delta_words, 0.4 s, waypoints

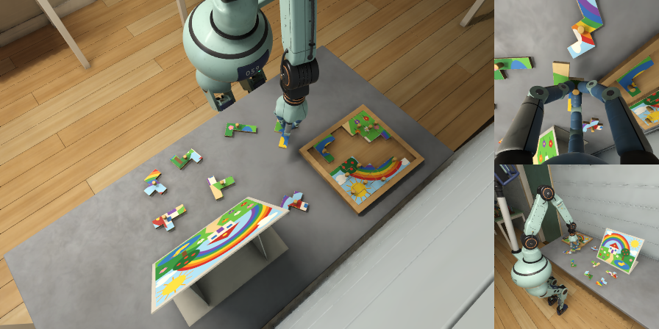R 113 846 523, -1 100 0, 76 1 -65, 8, tips 0 -12 146, 9 6 147, -11 6 146. Base. Camera 932, -2 91 42, 100 2 0

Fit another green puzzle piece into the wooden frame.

R right 136 near 6 cw 25 close 8t500504498i493496496m507496496 B500500500
